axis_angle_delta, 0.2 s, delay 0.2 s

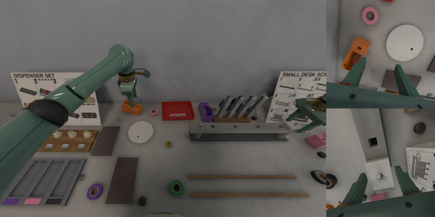R 462 -633 114, 0 0 -100, 100 0 0, 56. L 575 151 174, 0 0 -100, -100 -1 0, 57. Base. Head 0 47. Camera 164 0 548, 68 0 -73, 0 -100 0

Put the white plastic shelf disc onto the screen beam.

right position: -0.2 4.4 5.3; rotation: -0.02 -0.01 -1.00 3.8
left position: -1.0 0.8 -3.1; rotation: 0.00 0.01 -1.00 11.9
